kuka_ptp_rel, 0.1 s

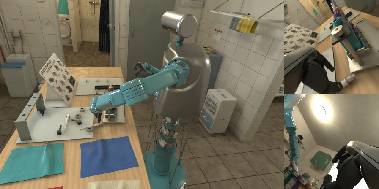R joints -13 13 23 119 121 -74 -76, 332 -189 204, 40 84 -37, 16 33 93, 22, tips 17 21 106, 17 72 108, 6 44 74. L joints 99 58 -130 95 -39 20 119, 471 254 60, 1 -12 -99, -57 81 -10, 20, tips 15 -22 124, 15 -71 126, 7 -43 74. Torso joints 390. Base. Camera 143 1079 740, 7 -87 -49, -99 -13 8

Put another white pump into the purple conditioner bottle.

R: GRIP(22.3)
L: PTP_REL {A1 -0.36, A2 0.11, A3 -0.24, A4 0.55, A5 -0.20, A6 -0.80, A7 -0.08}
L: GRIP(19.1)
L: SET_thumb({thumb_x -0.1, thumb_y -1.4, thumb_z 0.0})
